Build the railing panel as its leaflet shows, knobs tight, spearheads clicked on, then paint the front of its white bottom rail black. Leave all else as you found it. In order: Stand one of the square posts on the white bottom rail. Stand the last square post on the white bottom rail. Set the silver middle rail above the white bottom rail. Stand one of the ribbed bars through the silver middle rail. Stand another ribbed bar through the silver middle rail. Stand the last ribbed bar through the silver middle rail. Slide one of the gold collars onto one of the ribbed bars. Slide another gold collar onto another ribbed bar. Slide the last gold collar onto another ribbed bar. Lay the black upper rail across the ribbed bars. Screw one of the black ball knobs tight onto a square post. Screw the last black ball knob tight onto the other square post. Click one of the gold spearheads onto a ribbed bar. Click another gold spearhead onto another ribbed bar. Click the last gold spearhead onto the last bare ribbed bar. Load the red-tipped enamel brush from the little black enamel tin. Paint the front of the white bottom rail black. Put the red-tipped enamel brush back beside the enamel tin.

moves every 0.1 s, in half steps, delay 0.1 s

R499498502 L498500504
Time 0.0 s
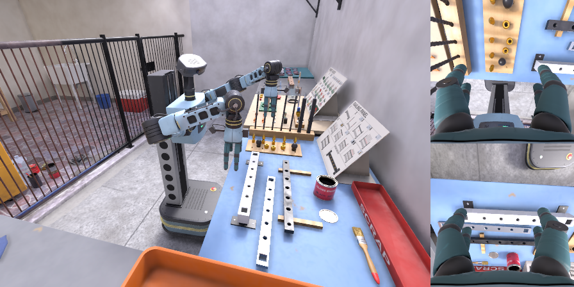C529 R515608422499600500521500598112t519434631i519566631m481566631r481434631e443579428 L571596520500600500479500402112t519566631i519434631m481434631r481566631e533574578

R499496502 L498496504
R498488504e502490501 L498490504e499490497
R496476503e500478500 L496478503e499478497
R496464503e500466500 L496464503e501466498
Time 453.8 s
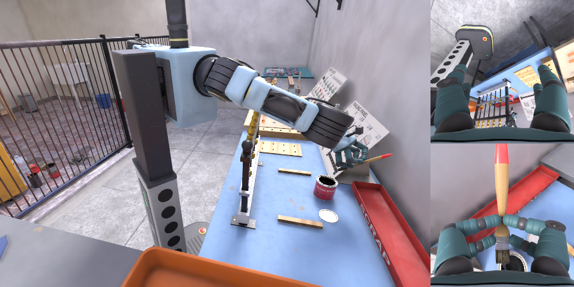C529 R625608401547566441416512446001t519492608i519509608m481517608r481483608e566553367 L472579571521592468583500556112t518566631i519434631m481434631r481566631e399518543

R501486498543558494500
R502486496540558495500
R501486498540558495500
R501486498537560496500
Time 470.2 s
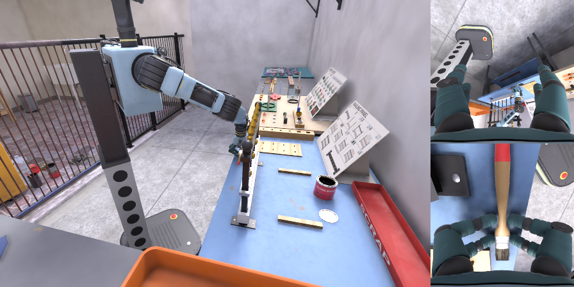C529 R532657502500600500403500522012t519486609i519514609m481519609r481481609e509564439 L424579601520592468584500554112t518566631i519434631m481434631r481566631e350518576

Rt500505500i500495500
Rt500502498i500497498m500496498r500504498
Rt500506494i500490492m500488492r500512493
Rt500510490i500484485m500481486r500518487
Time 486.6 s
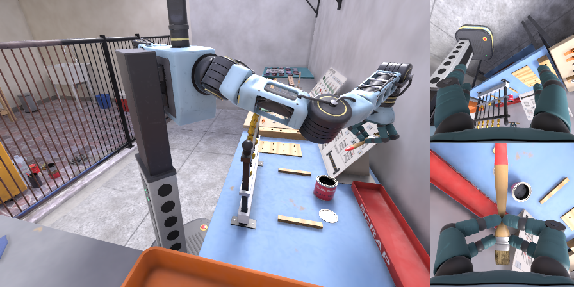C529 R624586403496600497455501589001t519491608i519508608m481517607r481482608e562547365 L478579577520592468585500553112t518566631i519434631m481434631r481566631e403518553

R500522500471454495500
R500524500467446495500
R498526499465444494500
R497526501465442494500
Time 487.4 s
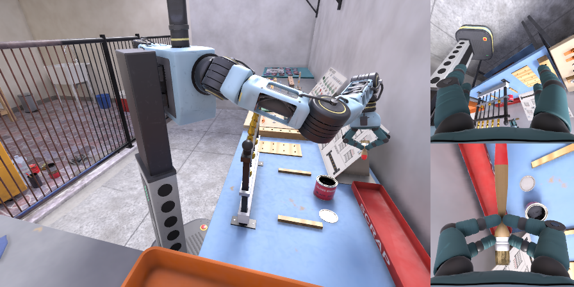C529 R624594402510594466417527550001t519491608i519508608m481517607r481482608e563549368 L478579577520592468585500553112t518566631i519434631m481434631r481566631e403518553

R498528499463442504500
R498526499463442504500
R498526499463442504500
R498526499463444507500
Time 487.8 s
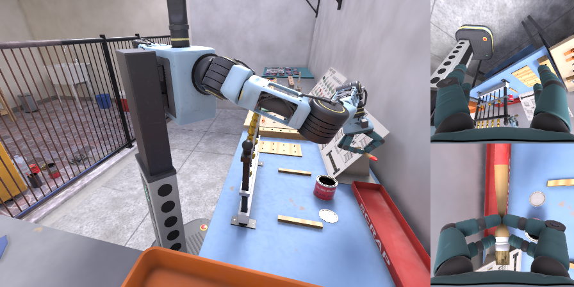C529 R624598402521586452406531516001t519491608i519508608m481517607r481482608e564550369 L478579577520592468585500553112t518566631i519434631m481434631r481566631e403518553

R497528496463444507500
R497528496461444508500
R497528496461444508500
R497528496460446510500
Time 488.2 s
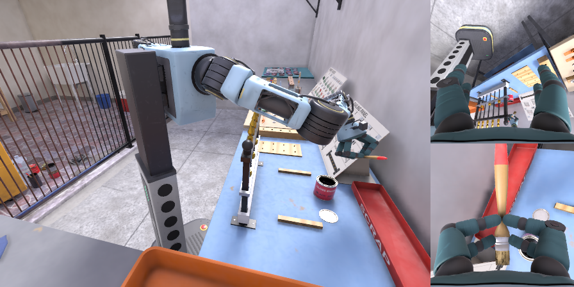C529 R625602402533576444406527481001t519491608i519508608m481517608r481483608e563551369 L478579577520592468585500553112t518566631i519434631m481434631r481566631e403518553

R497528496460446510500
R496528498459446511500
R496532498462448510500
R492544503467456509500
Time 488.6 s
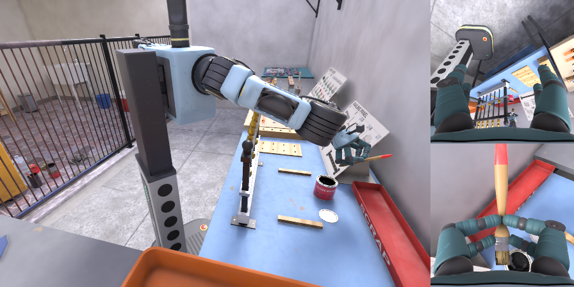C529 R625607401547565441415514449001t519491608i519508608m481517608r481483608e563552369 L478579577520592468585500553112t518566631i519434631m481434631r481566631e403518553

R488558506474466508500
R487560509485478504500
R489554510
R490536506
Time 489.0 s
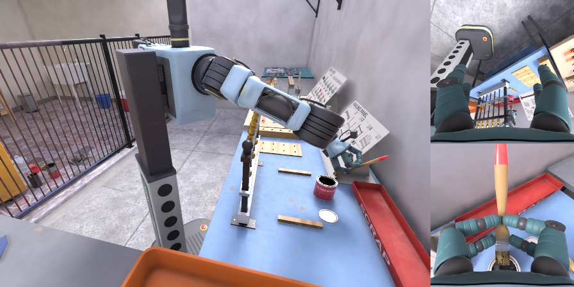C529 R624613402556559441426502432001t519491608i519508608m481517608r481483608e562554370 L478579577520592468585500553112t518566631i519434631m481434631r481566631e403518553

hold
hold
hold
hold
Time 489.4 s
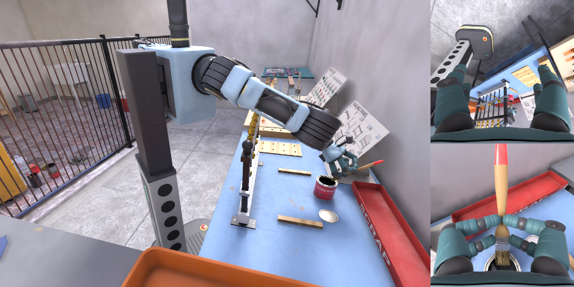C529 R623619403557558442429501430001t519491608i519508608m481517608r481483608e562556371 L478579577520592468585500553112t518566631i519434631m481434631r481566631e403518553

R496510505496500498500
R491520509492500494500
R483532516
R479540521
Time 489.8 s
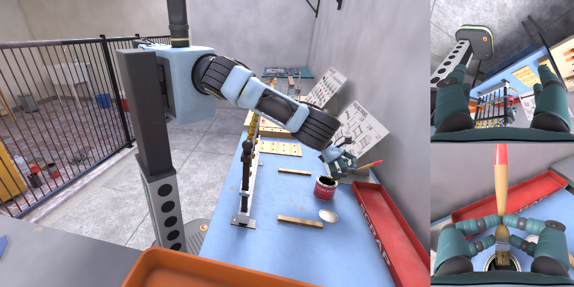C529 R623620404558557441429500430001t519491608i519508608m481517608r481483608e562557372 L478579577520592468585500553112t518566631i519434631m481434631r481566631e403518553

R473546525
R473546525498500499500
R474542523
R478536518
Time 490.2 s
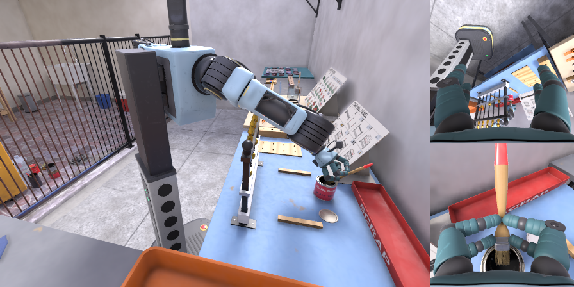C529 R619626407559554440429500430001t519491608i519508608m481517608r481483608e561562377 L478579577520592468585500553112t518566631i519434631m481434631r481566631e403518553

R485524513
hold
hold
R499498497
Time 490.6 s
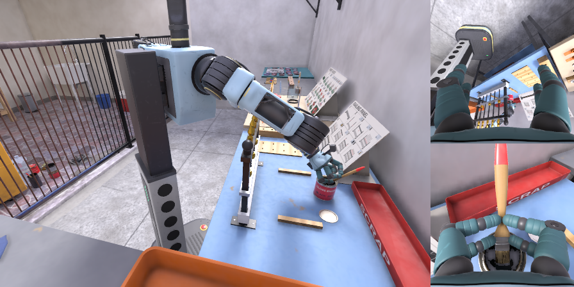C529 R617631410559554440429499430001t519491608i519508608m481517608r481483608e561564380 L478579577520592468585500553112t518566631i519434631m481434631r481566631e403518553

R506488492i500485484m500483490
R512476484
R520460476
R525448470
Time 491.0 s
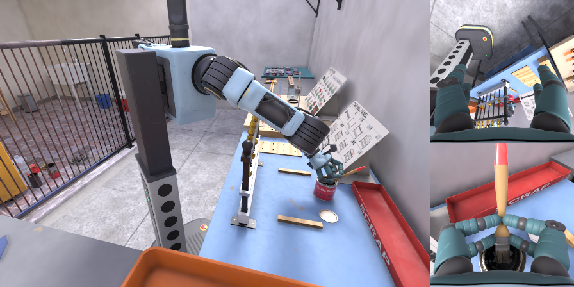C529 R617630409559554440429499430001t519491608i519508608m481517608r481483608e561564379 L478579577520592467585500553112t518566631i519434631m481434631r481566631e403518553

R530440465
R530438465
R528432469
R523428475
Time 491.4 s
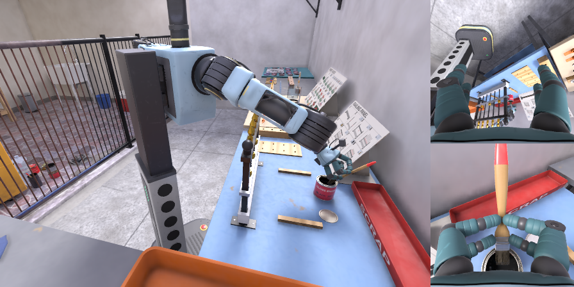C529 R621622405559554440429500430001t519491608i519508608m481517609r481483608e562559374 L478579577520592467585500553112t518566631i519434631m481434631r481566631e403518553

R516434481
R511446487m500483488
R506464492
R503480495
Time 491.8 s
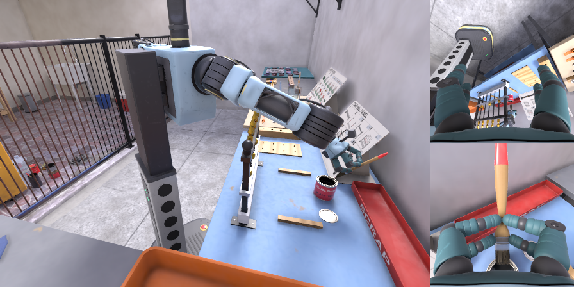C529 R625612402559554440429500430001t519491608i519508608m481517609r481483608e562554370 L478579577520592467585500553112t518566631i519434631m481434631r481566631e403518553

hold
hold
hold
hold
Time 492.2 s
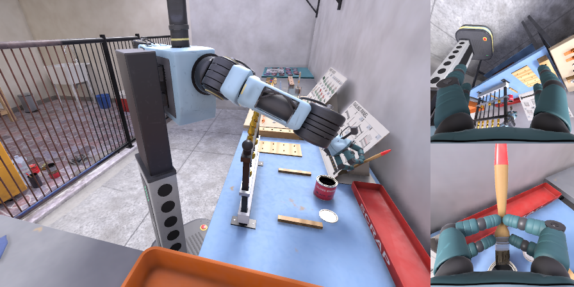C529 R625609401559554440429500430001t519491608i519508608m481517609r481483608e562553369 L478579577520592467585500553112t518566631i519434631m481434631r481566631e403518553

R498500499
R498500499504504500500
R498498499510514498500
R501494498519526498500
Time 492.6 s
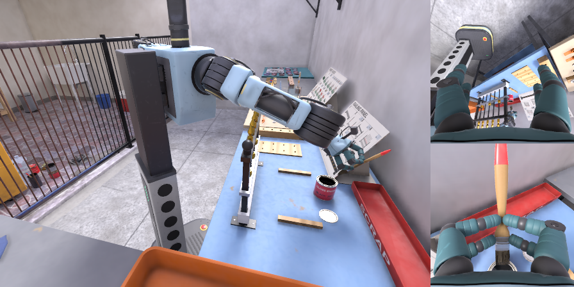C529 R625609401559554440429500430001t519491608i519508608m481517609r481483608e562553369 L478579577520592468585500553112t518566631i519434631m481434631r481566631e403518553

R501490498529538496500
R503486499536548495500
R501486498538554494500
R501486498541558493500
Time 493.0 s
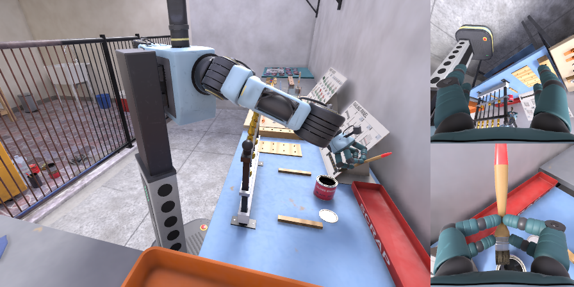C529 R625609401551559438420507441001t519491608i519508608m481517609r481483608e563554371 L478579577520592468585500553112t518566631i519434631m481434631r481566631e403518553

R501486498541558493500
R501486498541558493500
R501486498541560493500m500482487
R502486496538560494500
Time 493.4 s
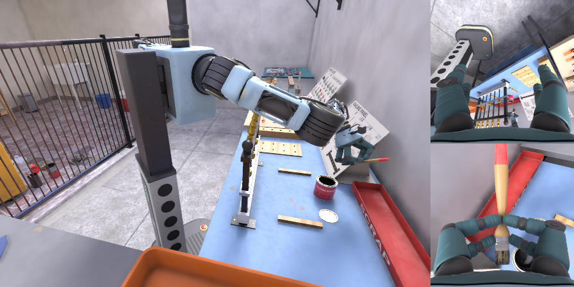C529 R625607401533573440406521475001t519491608i519508608m481517609r481483607e564554373 L478579577520592468585500553112t518566631i519434631m481434631r481566631e403518553

R502486496538562494500e505492507
R502486496538560494500
R502486496538562494500
R500486496537562496500
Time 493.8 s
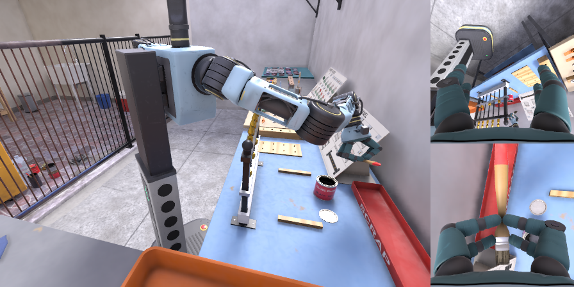C529 R625605401517584448404526512001t519491608i519508608m481517609r481483607e564553374 L478579577520592468585500553112t518566631i519434631m481434631r481566631e403518553

R500486496537562498500
R500488496535562497500
R500488496534562499500
R500488496536562499500
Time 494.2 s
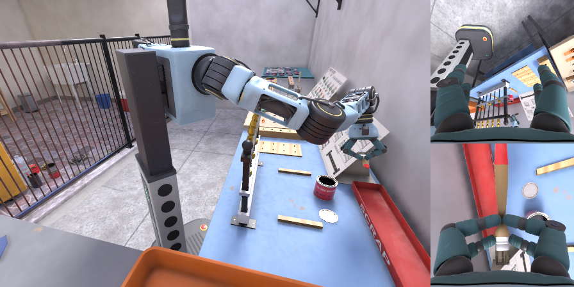C529 R625603401503593462415522547001t519491608i519508608m481517609r481483607e564552373 L478579577520592468585500553112t518566631i519434631m481434631r481566631e403518553

R501488494536562499500
R501486494535562501500m500482486r500517487
R499486493533562500500
R500478496529550500500
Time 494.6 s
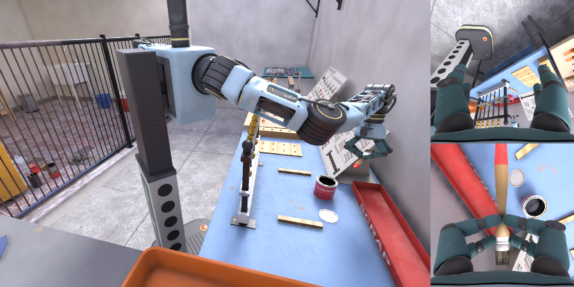C529 R625602401494598481436511576001t519491608i519508608m481517609r481483607e564552371 L478579577520592467585500553112t518566631i519434631m481434631r481566631e403518553

R497472496520534501500
R499470497
hold
R498488499
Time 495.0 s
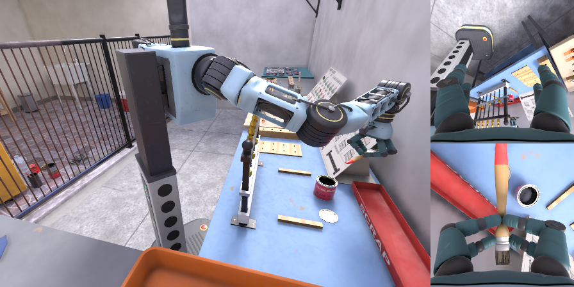C529 R625598401491599495455501589001t519491608i519508608m481517609r481483607e563552369 L478579577520592468585500553112t518566631i519434631m481434631r481566631e403518553

hold
hold
hold
hold
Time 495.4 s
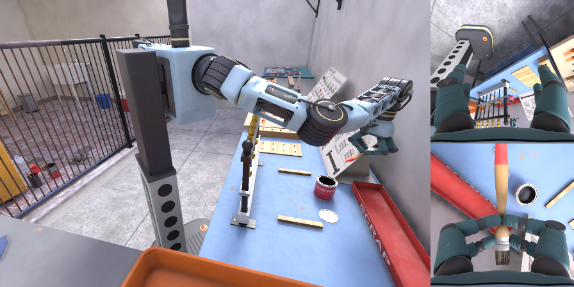C529 R625597401491599495455500590001t519491608i519508608m481517609r481483607e563551369 L478579577520592468585500553112t518566631i519434631m481434631r481566631e403518553

hold
B498503500
B493510500
B485521500
